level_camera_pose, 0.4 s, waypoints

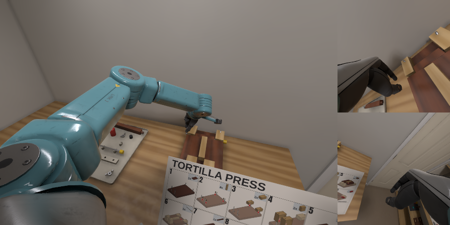R 417 203 7, 0 100 0, 76 0 66, 7, tips 15 31 124, 15 63 125, 7 44 74. L 89 495 588, -26 97 1, -3 0 -100, 7, tips 15 -31 124, 15 -62 126, 6 -44 74. Base. Head 49 35. Camera 608, 0 57 82, 100 0 0
R604551252500600500576500566007t500500500i500500500m500500500 L522624397474597501497500400007t500500500i500500500m500500500 B500500500 E500500

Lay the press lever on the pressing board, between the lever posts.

R605551251500600500576500565007t500499500 L523624397474597501497500400007i500499500 B468531536
